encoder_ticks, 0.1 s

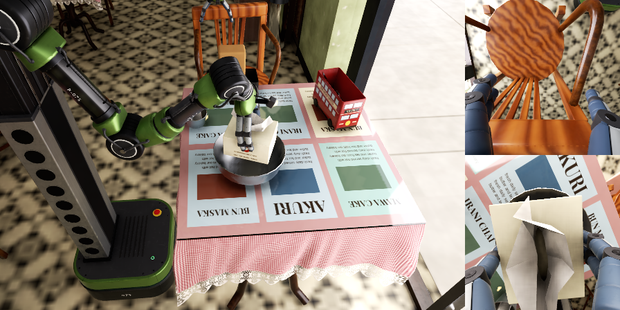R joints 8 21 112 38 -106 119, 596 -236 160, 19 -8 -98, -38 -92 0, 103, tips 0 -64 146, 12 57 147, -12 57 147. L joints 42 68 12 -27 -110 -44, 529 683 84, 0 0 -100, -100 0 0, 126, tips 0 75 145, 12 -74 147, -12 -74 147. Torso joints 771. Camera 485 -945 813, 5 69 -72, 100 -7 0
2144,2285,3319,2476,844,3404,103,0,-64,146,12,57,147,-12,57,147,2523,2820,2186,1741,799,1545,126,0,75,145,12,-74,147,-12,-74,147,771

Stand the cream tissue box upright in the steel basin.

2141,2257,3302,2468,882,3377,89,0,-48,149,12,37,148,-12,37,148,2523,2820,2186,1741,799,1545,126,0,75,145,12,-74,147,-12,-74,147,771
